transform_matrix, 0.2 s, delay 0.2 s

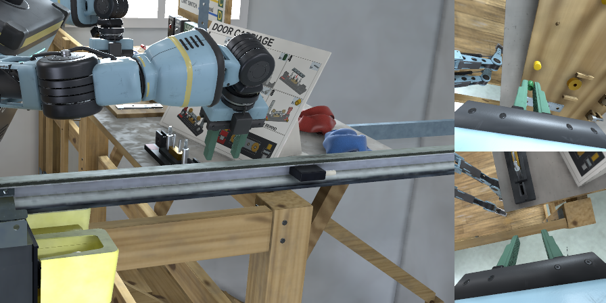R 594 -198 108, -18 33 -93, 88 48 0, 45. L 238 444 60, 5 -9 -99, 88 48 0, 12. Base. Camera 674 -1553 555, -5 95 -31, 99 8 8
right matrix: -0.446 0.877 -0.179 0.594 0.812 0.481 0.330 -0.198 0.376 0.002 -0.927 0.108; gripper: 0.045
left matrix: -0.477 0.877 0.052 0.238 0.873 0.480 -0.090 0.444 -0.104 0.002 -0.995 0.060; gripper: 0.012
base: 0.000 0.000 0.000

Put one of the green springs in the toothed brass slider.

right matrix: -0.446 0.877 -0.179 0.594 0.812 0.481 0.331 -0.198 0.376 0.002 -0.927 0.108
left matrix: -0.477 0.877 0.050 0.285 0.873 0.480 -0.091 0.409 -0.104 0.001 -0.995 0.093; gripper: 0.009
